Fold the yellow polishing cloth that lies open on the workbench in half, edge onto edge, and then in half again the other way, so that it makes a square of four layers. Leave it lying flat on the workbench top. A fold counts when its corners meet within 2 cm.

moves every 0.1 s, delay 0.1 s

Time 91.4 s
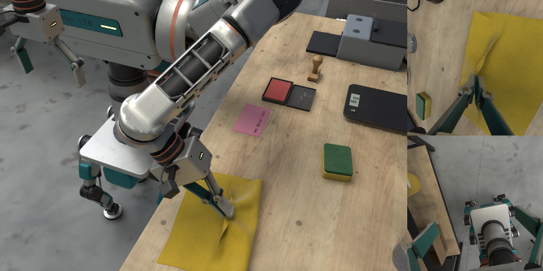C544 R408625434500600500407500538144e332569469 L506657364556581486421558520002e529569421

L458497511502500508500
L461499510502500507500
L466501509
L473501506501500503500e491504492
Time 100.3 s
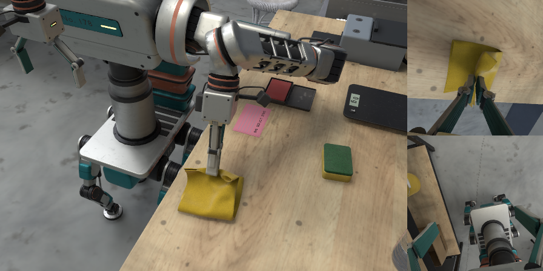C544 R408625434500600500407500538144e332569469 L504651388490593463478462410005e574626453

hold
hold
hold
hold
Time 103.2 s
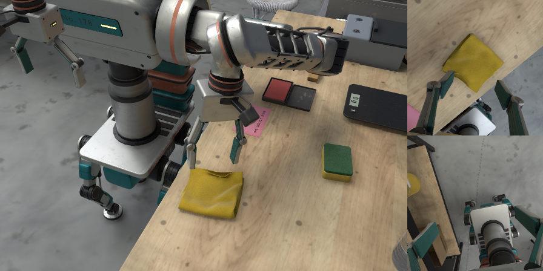C544 R408625434500600500407500538144e332569469 L503643384492600494401492488085e567610439

L497511493504535492500
L498509497503526494500
L499506499502516497500
hold
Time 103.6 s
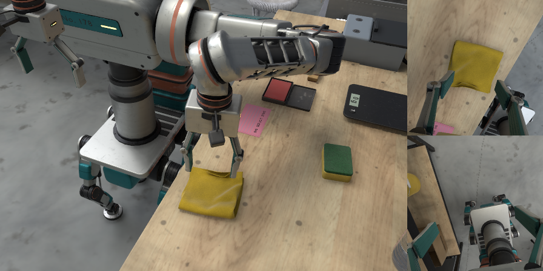C544 R408625434500600500407500538144e332569469 L502646382500600500403499522085e563606434

hold
hold
hold
L508513519499500499508
L515526535
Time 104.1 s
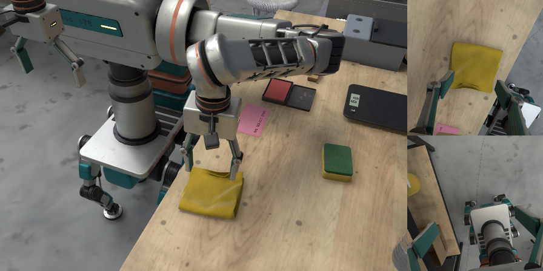C544 R408625434500600500407500538144e332569469 L502647382500600501403499525085e564607435

L515535536
L509535521
L502531506
L500527501
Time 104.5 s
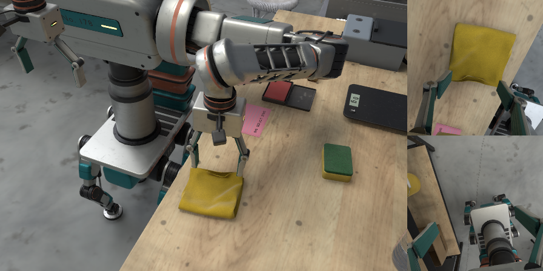C544 R408625434500600500407500538144e332569469 L506657392500600499403501525093e569616442

L500519500
L501514501
L500508500
hold
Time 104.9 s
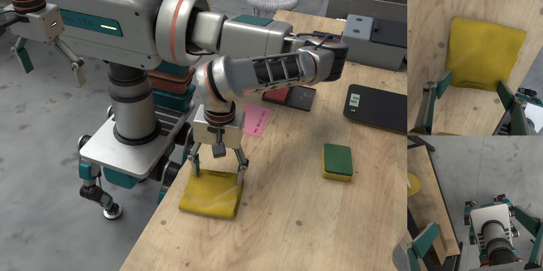C544 R408625434500600500407500538144e332569469 L506664392501600500403501524093e570617443

hold
hold
L500488500
L500471500
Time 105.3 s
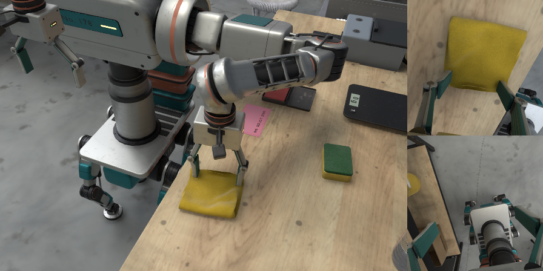C544 R408625434500600500407500538144e332569469 L506663392500600500403500525093e570617443

L500448499
L500433500
L500430500500499500500
L499437500
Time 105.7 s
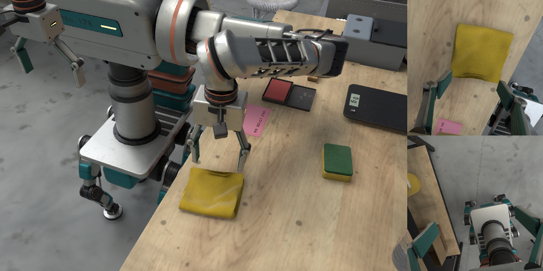C544 R408625434500600500407500538144e332569469 L506644392500600499403500524093e568611440

L499450500
L499463500
L500478501
hold
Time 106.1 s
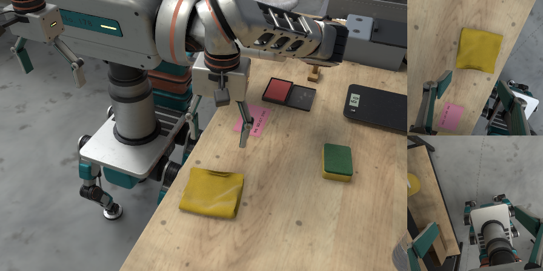C544 R408625434500600500407500538144e332569469 L506630392500600500403500524093e565603438

hold
hold
hold
hold
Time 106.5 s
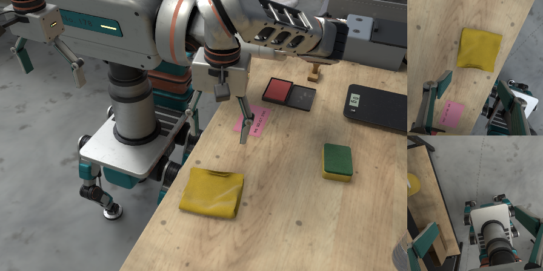C544 R408625434500600500407500538144e332569469 L506629392500600500403500524093e565603438

hold
hold
hold
hold
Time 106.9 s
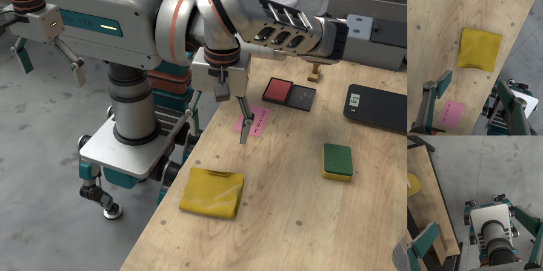C544 R408625434500600500407500538144e332569469 L506629392500600500403500524093e565603438

hold
hold
hold
hold
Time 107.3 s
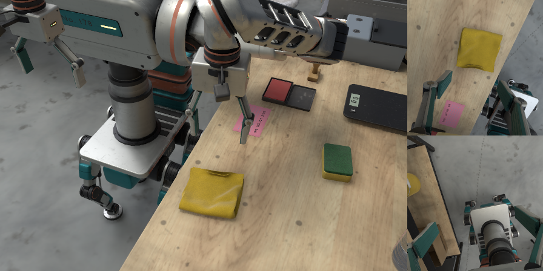C544 R408625434500600500407500538144e332569469 L506629392500600500403500524093e565603438

done
